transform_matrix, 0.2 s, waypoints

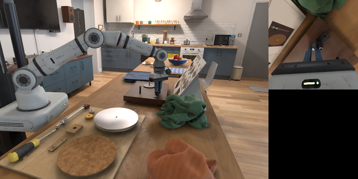R 753 158 62, 0 0 -100, -83 -56 0, 12. Base. Camera 649 -790 401, -4 94 -33, 100 5 2
matrix: 0.561 -0.828 0.000 0.753 -0.828 -0.561 0.000 0.158 0.000 0.000 -1.000 0.062; gripper: 0.012
base: 0.000 0.000 0.000

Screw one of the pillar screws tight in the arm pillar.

gripper: 0.007
